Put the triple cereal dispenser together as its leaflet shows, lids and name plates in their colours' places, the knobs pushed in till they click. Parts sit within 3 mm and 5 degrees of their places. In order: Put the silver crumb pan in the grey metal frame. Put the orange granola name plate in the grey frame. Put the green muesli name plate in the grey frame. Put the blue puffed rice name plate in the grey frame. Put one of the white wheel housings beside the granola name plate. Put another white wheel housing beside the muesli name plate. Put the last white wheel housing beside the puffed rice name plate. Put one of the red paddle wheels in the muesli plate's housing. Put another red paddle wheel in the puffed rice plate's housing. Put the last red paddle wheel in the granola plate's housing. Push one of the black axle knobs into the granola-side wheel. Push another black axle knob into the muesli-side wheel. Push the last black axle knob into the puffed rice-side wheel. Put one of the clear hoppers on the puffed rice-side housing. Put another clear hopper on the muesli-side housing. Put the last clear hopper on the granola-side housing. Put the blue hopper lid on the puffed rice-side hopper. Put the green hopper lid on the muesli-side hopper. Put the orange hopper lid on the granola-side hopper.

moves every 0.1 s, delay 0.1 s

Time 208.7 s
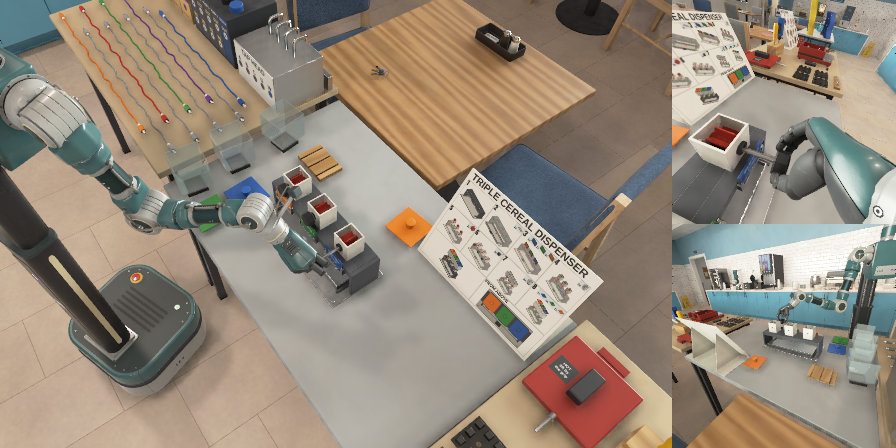C555 R492794432536590525560498420031t514523624i524568626m506569625r490543556l478542551e382776457

R522499516
R516498513
R510498508
R504499504t503529491
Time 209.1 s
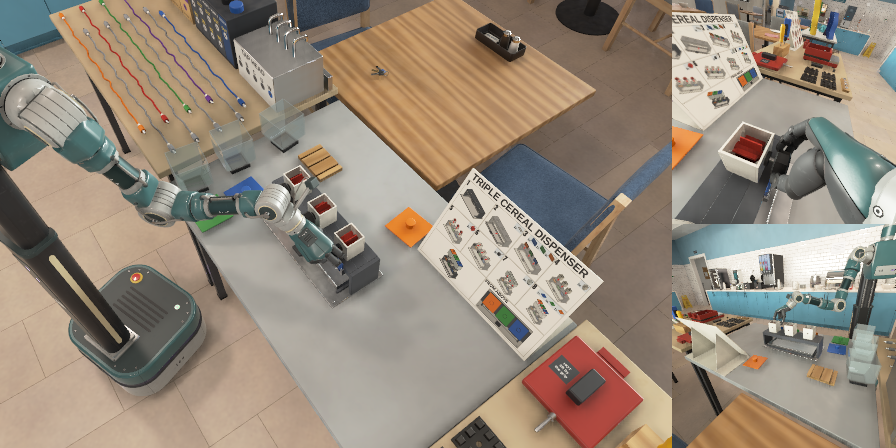C555 R500794438535590525560499420031t514523624i524568626m506569625r490543556l478542551e388773460

hold
R498500500
R497500499
R495500498
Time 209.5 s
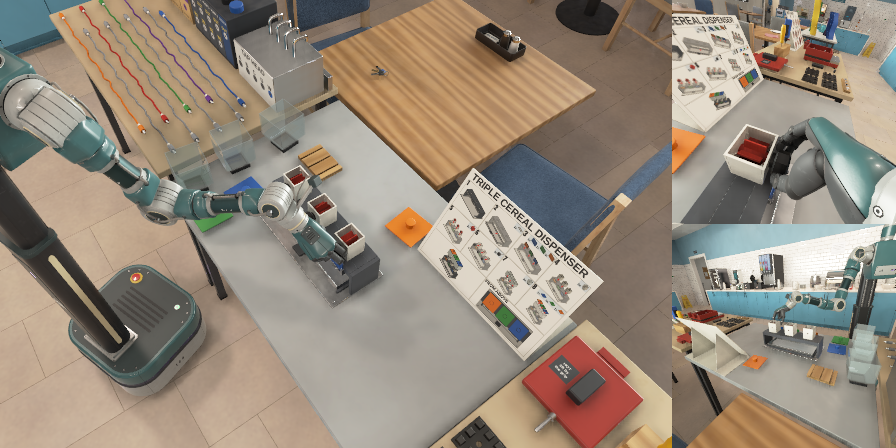C555 R500794438536590525560498420031t514522624i524568626m506569625r490543556l478542551e389773460

R495499498
R496499498
hold
hold
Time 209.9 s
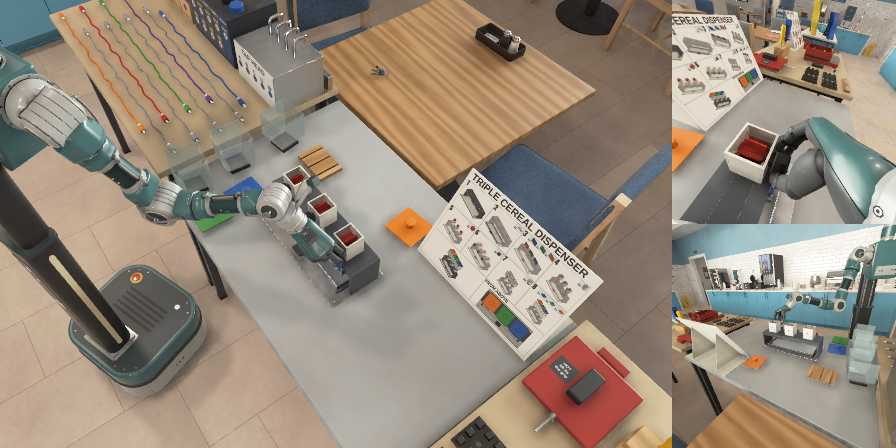C555 R500794438536590525560498420031t515522624i524568626m506568625r490543556l478542551e388774460

R499499500
R501499501t502522494i498489497m500490496
Rt501507499i499496499m500497499
R500499501t500499500i500501500m500501500
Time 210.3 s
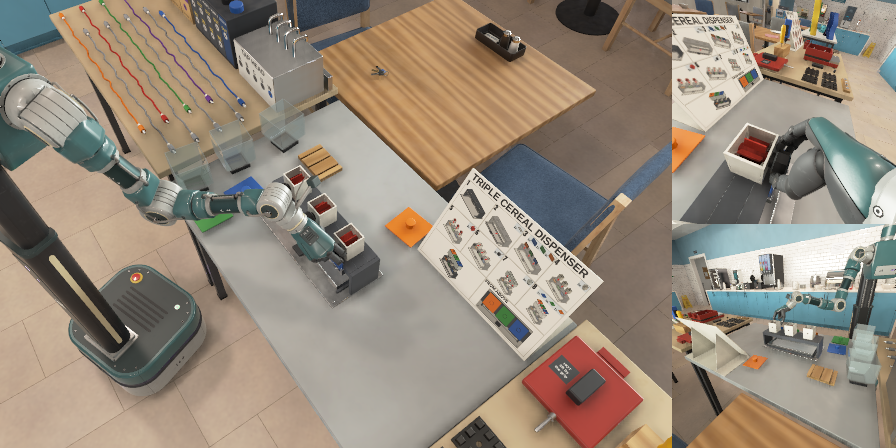C555 R500794438536590525560498420032t515522625i524569626m506569625r490543556l478542551e388773460

Rt500499500m500501500
Rt500499500i500502500m500502500
Rt500498500i500502500m500502500
Rt500496500i500507500m500506500r500499501l500499501
Rt500492500i500511500m500510500r500499502
Rt500494500m500508500r500498506l500498505
